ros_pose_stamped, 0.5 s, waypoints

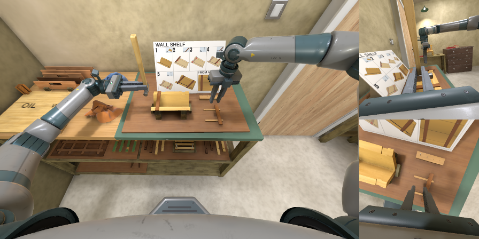R 623 -182 125, 6 7 -100, 14 -99 -6, 27. L 656 171 189, 5 -100 0, -100 -5 0, 15. Base. Head 0 52. Camera 131 1 597, 61 0 -79, 0 -100 0
right_pose: {position: {x: 0.6234, y: -0.1817, z: 0.1248}, orientation: {x: -0.997, y: -0.068, z: -0.031, w: 0.032}}
right_gripper: {position: 0.0265}
left_pose: {position: {x: 0.6563, y: 0.1708, z: 0.1891}, orientation: {x: 0.513, y: -0.488, z: 0.510, w: 0.489}}
left_gripper: {position: 0.0148}
base: {forward: 0.0000, left: 0.0000, turn_left: 0.000}
head: {pan: -0.001, tilt: 0.908}

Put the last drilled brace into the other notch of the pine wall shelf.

right_pose: {position: {x: 0.6133, y: -0.2217, z: 0.0668}, orientation: {x: -1.000, y: -0.010, z: 0.004, w: -0.001}}
right_gripper: {position: 0.0315}
left_pose: {position: {x: 0.6565, y: 0.1713, z: 0.1891}, orientation: {x: 0.513, y: -0.492, z: 0.509, w: 0.486}}
left_gripper: {position: 0.0000}
base: {forward: -0.0001, left: -0.0004, turn_left: 0.000}
head: {pan: 0.004, tilt: 0.907}
